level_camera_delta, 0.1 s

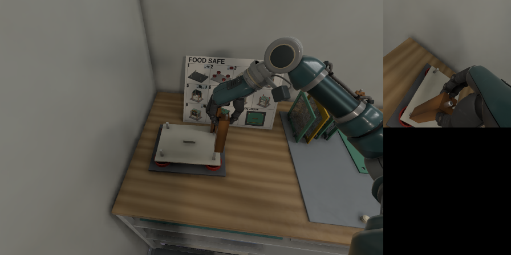R 91 387 362, 1 100 0, -100 1 9, 24, tips 15 26 124, 24 65 125, 7 65 125, -10 43 56, -22 41 51. Base. Head -8 49. Camera 656, 0 76 65, 100 0 0

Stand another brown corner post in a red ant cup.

R491504501500500500485t503530489i498486495m499484493r500500500l501500500 B500500500
